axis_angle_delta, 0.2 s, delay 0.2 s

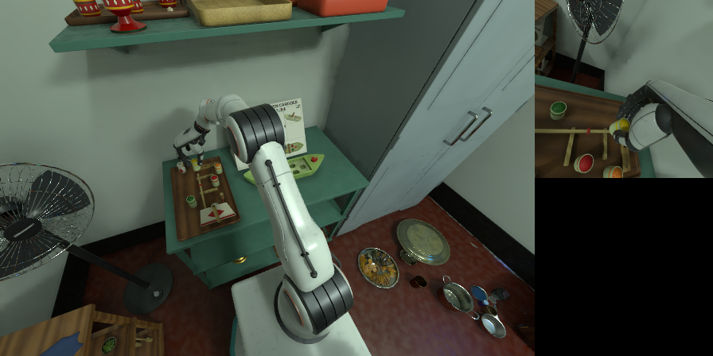R 748 222 138, 1 0 -100, 44 90 0, 25, tips 21 42 177, 34 86 178, 9 90 178, -14 61 80, -31 60 72. Base. Camera 15 130 788, 61 -23 -76, -35 -94 0

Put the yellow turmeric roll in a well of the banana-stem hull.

position: -2.9 -7.9 0.1; rotation: 0.01 0.12 0.99 4.3; gripper: 1.0; thumb: 0.0 1.2 -0.3; index: -0.1 -0.5 -0.1; middle: 0.0 -0.8 -0.3; ring: 0.0 0.0 -0.1; little: 0.0 0.0 0.0
base: 0.0 0.0 0.0
